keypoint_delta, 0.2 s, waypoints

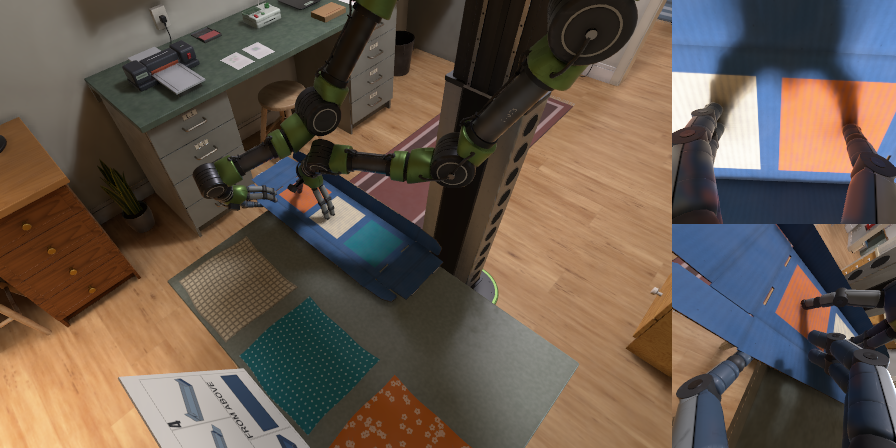R -282 918 878, 70 62 37, 71 -67 -21, 57, tips 0 -40 146, 12 34 147, -12 34 147. L -132 935 879, 0 100 -1, -67 1 74, 126, tips 0 75 145, 12 -74 147, -12 -74 146. Base. Camera 950, -5 77 64, 100 7 0

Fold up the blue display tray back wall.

R501488503504495495486517502t500508499i500499500m500499500 L505521499503501501501499499t500504499i500508502m500503502 B500500500
